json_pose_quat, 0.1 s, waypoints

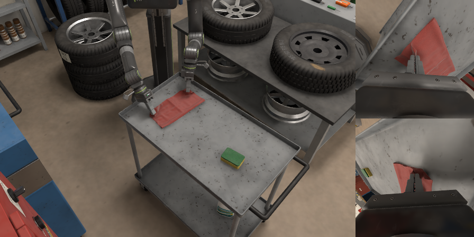R 707 49 815, 37 44 -82, -56 -60 -57, 2. L 537 224 820, 35 -7 -93, 93 1 36, 2. Camera 1772 280 2001, -65 -6 -76, -6 100 -3
{"right": {"position": [0.707, 0.049, 0.815], "rotation": [0.286, -0.889, 0.346, -0.094], "gripper": 0.002}, "left": {"position": [0.537, 0.224, 0.820], "rotation": [0.154, 0.696, 0.694, 0.102], "gripper": 0.002}}

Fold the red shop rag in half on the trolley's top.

{"right": {"position": [0.706, 0.043, 0.811], "rotation": [0.294, -0.887, 0.343, -0.090], "gripper": 0.000}, "left": {"position": [0.534, 0.222, 0.816], "rotation": [0.128, 0.699, 0.698, 0.082], "gripper": 0.004}}
